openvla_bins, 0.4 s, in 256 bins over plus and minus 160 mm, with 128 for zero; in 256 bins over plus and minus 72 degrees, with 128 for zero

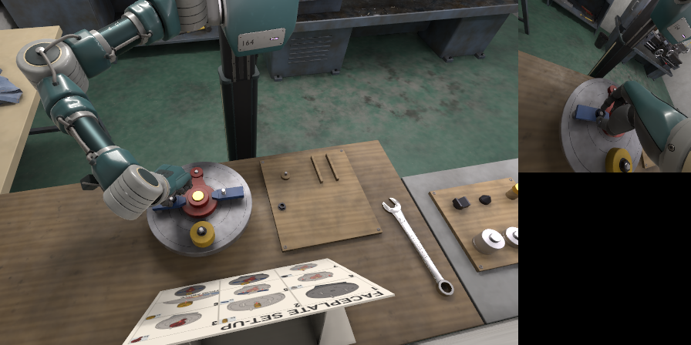R -213 61 716, -3 58 81, 17 -80 58, 5, tips 15 32 124, 16 61 125, 6 44 74, -10 40 66, -21 39 59. Base. Camera 734, 2 -58 -82

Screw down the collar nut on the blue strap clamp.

127 128 129 126 172 190 0 129 130 127 129 125 128 128 128 125 128 128 126 129 129 126 128 128 128
